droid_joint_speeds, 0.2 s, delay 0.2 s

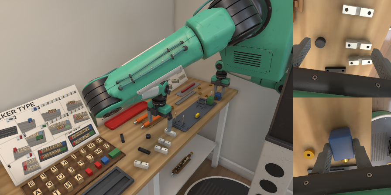R joints -21 10 13 114 13 -95 79, 317 -377 40, -1 -1 -100, -100 -5 1, 38. L joints 51 47 -98 117 48 -72 -11, 373 189 92, 0 -1 -100, -100 0 0, 110. Torso joints 851. Base. Camera -131 801 694, 60 -63 -49, -74 -67 -5

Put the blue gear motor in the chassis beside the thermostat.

[0.00, 0.01, 0.03, 0.19, 0.02, -0.19, 0.02, 0.76, 0.00, 0.00, 0.00, 0.00, 0.00, 0.00, 0.00, 0.00, 0.001, 0.000, 0.000, 0.00]
